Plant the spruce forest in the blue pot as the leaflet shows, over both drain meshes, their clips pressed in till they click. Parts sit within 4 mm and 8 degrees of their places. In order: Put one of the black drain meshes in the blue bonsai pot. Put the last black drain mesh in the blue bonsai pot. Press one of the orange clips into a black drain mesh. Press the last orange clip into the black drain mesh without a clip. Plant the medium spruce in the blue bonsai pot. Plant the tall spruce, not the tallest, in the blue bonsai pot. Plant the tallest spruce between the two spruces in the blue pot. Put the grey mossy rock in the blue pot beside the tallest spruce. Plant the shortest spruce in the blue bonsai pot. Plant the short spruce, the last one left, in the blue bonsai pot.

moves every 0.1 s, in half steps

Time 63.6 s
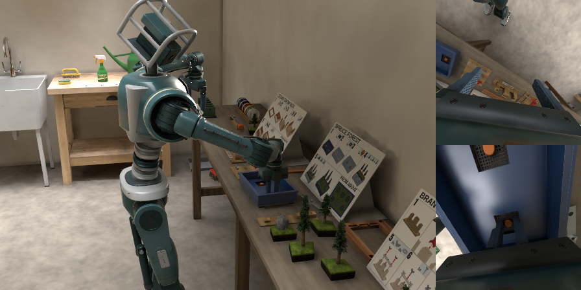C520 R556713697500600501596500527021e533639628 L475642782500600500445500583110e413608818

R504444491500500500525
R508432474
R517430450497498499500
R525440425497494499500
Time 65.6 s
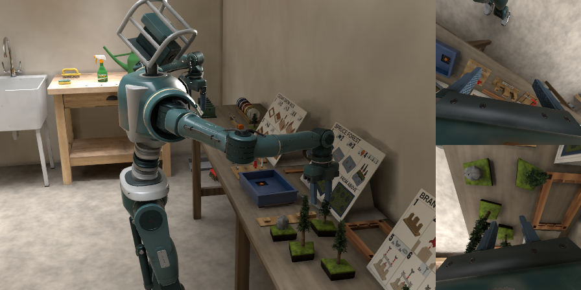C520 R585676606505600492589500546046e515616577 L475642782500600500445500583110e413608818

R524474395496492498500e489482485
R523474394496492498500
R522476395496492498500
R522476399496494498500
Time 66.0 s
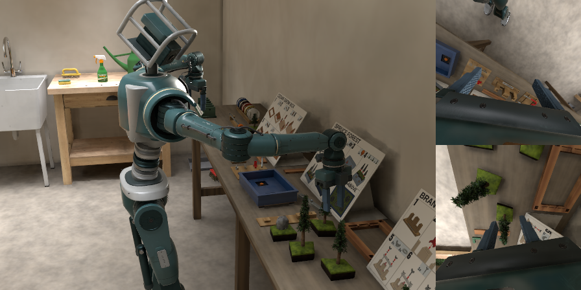C520 R590670583507599490586500551046e512614574 L475642782500600500445500583110e413608818

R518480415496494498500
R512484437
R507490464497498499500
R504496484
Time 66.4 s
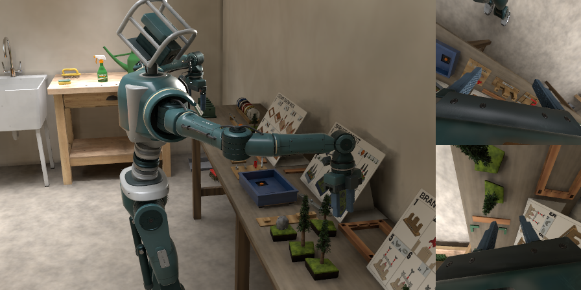C520 R592667569508599489584500554046e513613575 L475642782500600500445500583110e413608818

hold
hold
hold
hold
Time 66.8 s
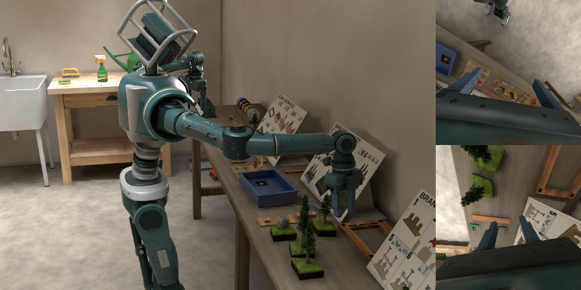C520 R593667569508599488584500554046e513613575 L475642782500600500445500583110e413608818

R481500504504500502500
R460500507511498507500
R439498506519498512500
R425496502523500515500
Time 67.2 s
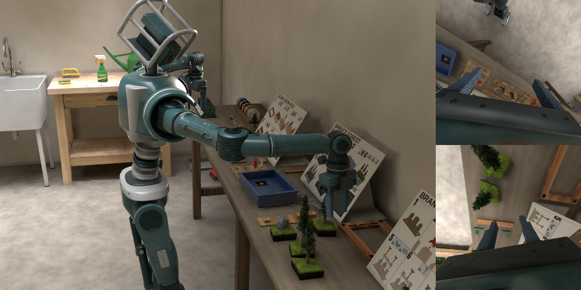C520 R585667570503600495584500554046e508612571 L475642782500600500445500583110e413608818

R420498498524500516500
R428500496523498515500
R447502496519498512500
R466506497512500509500
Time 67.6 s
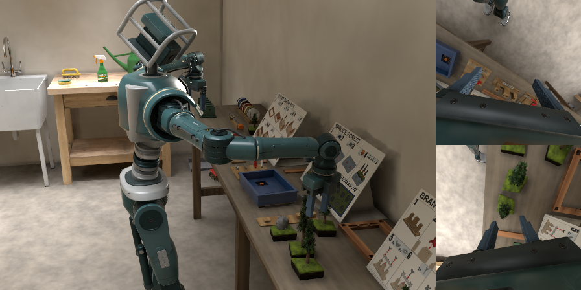C520 R571667569494599510584499555046e499612565 L475642782500600500445500583110e413608818

R483504498
R493502500
hold
hold
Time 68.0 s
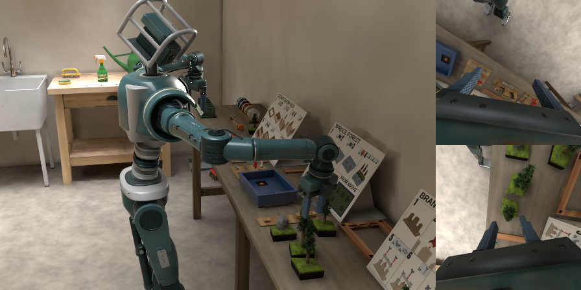C520 R569667569492599513584500555046e498612564 L475642782500600500445500583110e413608818

R502520499
R503542501
R503556501
R503558501
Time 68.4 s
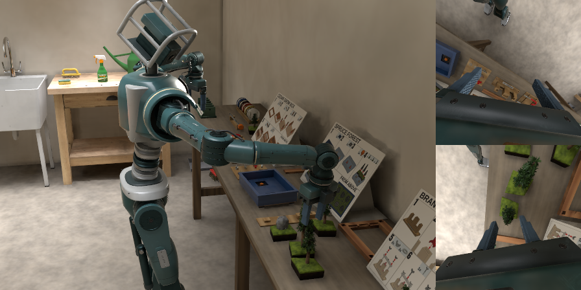C520 R569674569492599512584500555046e499613565 L475642782500600500445500583110e413608818

R500554500
R498544501
R500526500
hold
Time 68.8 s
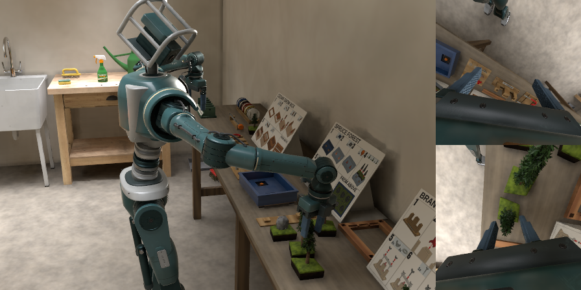C520 R569684569492599512584500555046e500615565 L475642782500600500445500583110e413608818

R500500500
R500498500501500502460
R500498500501500502460
R500500500500500500460
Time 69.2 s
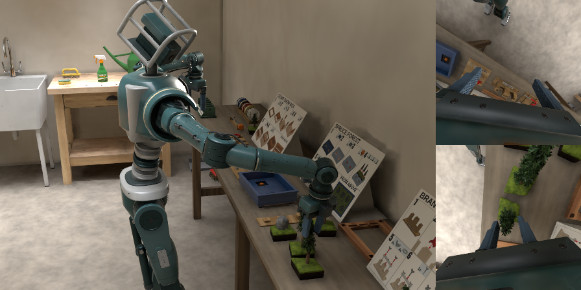C520 R569683569491599513584500555035e500615566 L475642782500600500445500583110e413608818

R500500500500500500465
hold
R500500500500500500500
R500498500
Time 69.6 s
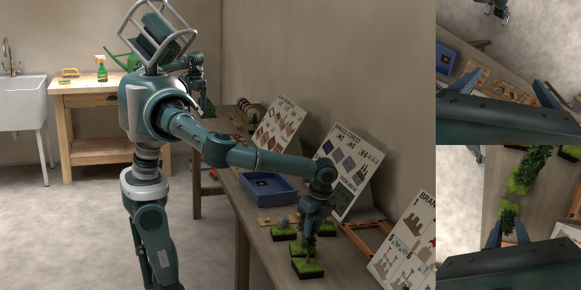C520 R569683569491599513584500555026e500615566 L475642782500600500445500583110e413608818

R500482500
R500460500
R501430502
R498408501
